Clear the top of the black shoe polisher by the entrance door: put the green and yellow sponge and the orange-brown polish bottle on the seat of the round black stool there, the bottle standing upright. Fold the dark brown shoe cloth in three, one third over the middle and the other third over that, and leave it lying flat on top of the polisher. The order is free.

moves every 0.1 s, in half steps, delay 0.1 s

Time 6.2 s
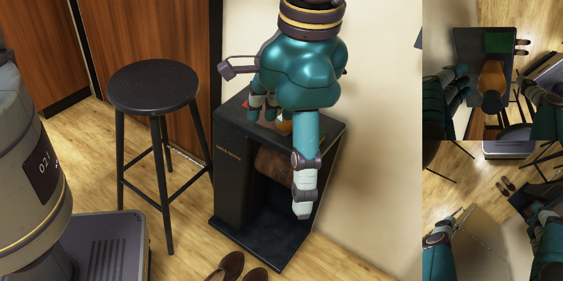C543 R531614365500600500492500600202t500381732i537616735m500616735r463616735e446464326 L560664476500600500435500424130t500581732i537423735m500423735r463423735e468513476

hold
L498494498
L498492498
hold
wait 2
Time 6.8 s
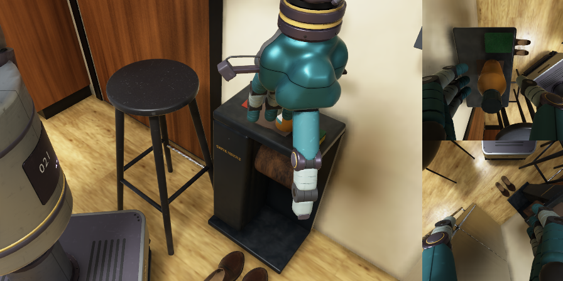C543 R531614365500600500492500600202t500381732i537616735m500616735r463616735e446464326 L560664476500600500435500424130t500581732i537423735m500423735r463423735e468512476

Lt500495500i500503500m500503500r500503500
Lt500494500i500505500m500505500r500505500
hold
Li500505500m500505500r500505500
Li500505500m500505500r500505500
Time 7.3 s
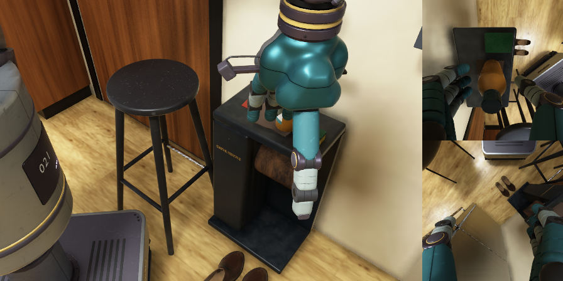C543 R531614365500600500492500600202t500381732i537616735m500616735r463616735e446464326 L560664476500600500435500424121t500576732i537427735m500427735r463427735e468512476

Lt500499500i500505500m500505500r500505500
Lt500498500i500505500m500505500r500505500
Lt500496500i500505500m500505500r500505500
Li500505500m500505500r500505500
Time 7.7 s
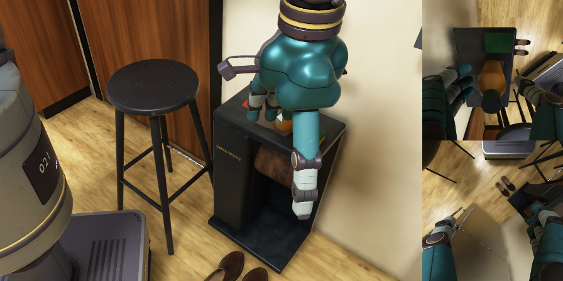C543 R531614365500600500492500600202t500381732i537616735m500616735r463616735e446464326 L560664476500600500435500424112t500574732i537434735m500434735r463434735e468512476

Lt500496500i500505500m500505500r500505500
Lt500496500i500505500m500505500r500505500
Lt500496500i500505500m500505500r500505500
Lt500496500i500505500m500505500r500505500
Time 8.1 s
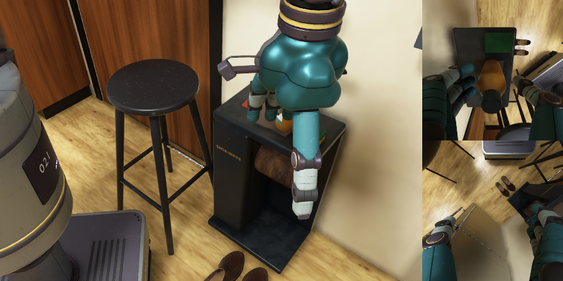C543 R531614365500600500492500600202t500381732i537616735m500616735r463616735e446464326 L560664476500600500435500424104t500570732i537439735m500439735r463439735e468512476

Lt500495500i500505500m500505500r500505500
Lt500495500i500505500m500505500r500505500
Lt500495500i500505500m500505500r500505500
Lt500495500i500505500m500505500r500505500
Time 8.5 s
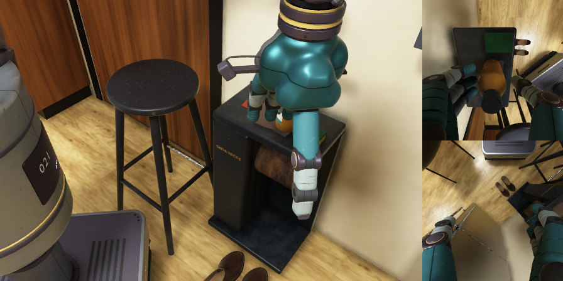C543 R531614365500600500492500600202t500381732i537616735m500616735r463616735e446464326 L560664476500600500435500424093t500565732i537444735m500444735r463444735e468512476

Lt500495500i500505500m500505500r500505500
Lt500495500i500505500m500505500r500505500
Lt500495500i500505500m500505500r500505500
Lt500495500i500506500m500506500r500506500
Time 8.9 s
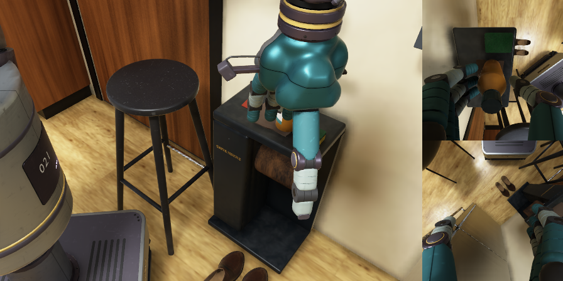C543 R531614365500600500492500600202t500381732i537616735m500616735r463616735e446464326 L560664476500600500435500424082t500560732i537450735m500450735r463450735e468512476

Lt500495500i500506500m500506500r500506500
Lt500495500i500506500m500500499r500506500
Lt500494500i500506500m500499500r500506500
Lt500494500i500506500m500498500r500506500
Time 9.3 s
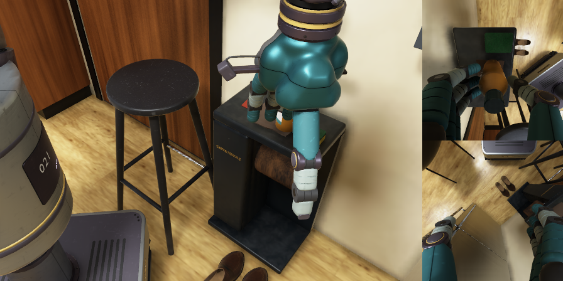C543 R531614365500600500492500600202t500381732i537616735m500616735r463616735e446464326 L560664476500600500435500424073t500555732i537457735m500453735r463457735e468512476

Lt500494500i500506500r500506500
Lt500494500i500506500r500506500
Lt500494500i500506500r500506500
Lt500499500i500506500r500506500
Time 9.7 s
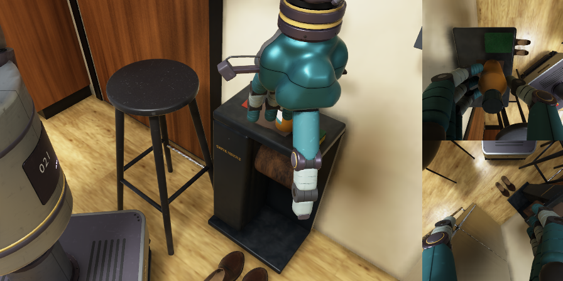C543 R531614365500600500492500600202t500381732i537616735m500616735r463616735e446464326 L560664476500600500435500424068t500548733i537465735m500452735r463465735e468512476

Li500506500r500506500
Li500506500r500506500
Li500506500r500500499
Lt500497499i500501499r500501499
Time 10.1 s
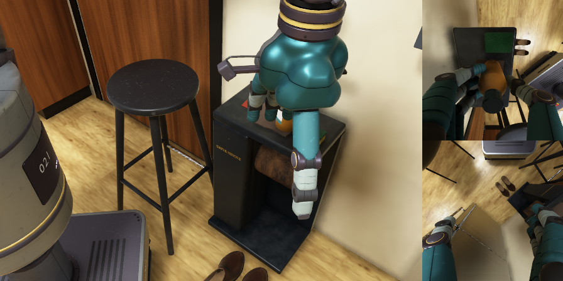C543 R531614365500600500492500600202t500381732i537616735m500616735r463616735e446464326 L560664476500600500435500424069t500549733i537471735m500452735r463469735e468512476

Lt500490498i500502499m500505499r500504499
Lt500483496i500505498m500508498r500508498
Lt500480495i500509497m500510498r500511497
L498490498t500482495
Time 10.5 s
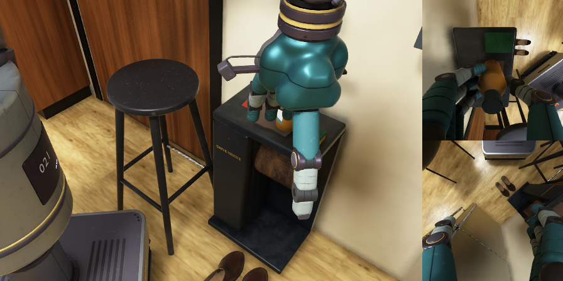C543 R531614365500600500492500600202t500381732i537616735m500616735r463616735e446464326 L560664476500600500435500424065t500545732i537471735m500452735r463469735e468512476

L498486498t500482495i500510497m500511498r500511497
L498480498
L500474498
L500464500
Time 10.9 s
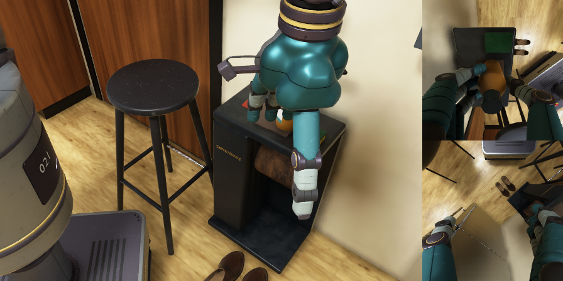C543 R531614365500600500492500600202t500381732i537616735m500616735r463616735e446464326 L560662476500600500435500424065t500545732i537471734m500452735r463470734e468511476

L498460500e495494507
L498454500
L498456498
L500460498
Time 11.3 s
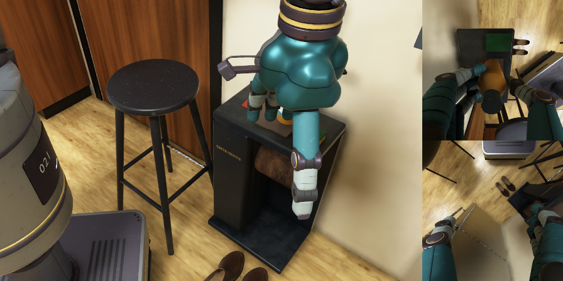C543 R531614365500600500492500600202t500381732i537616735m500616735r463616735e446464326 L560655476500600500435500424064t500545732i537471734m500452735r463470734e466508476

L498470498
L496482500
hold
L498492498
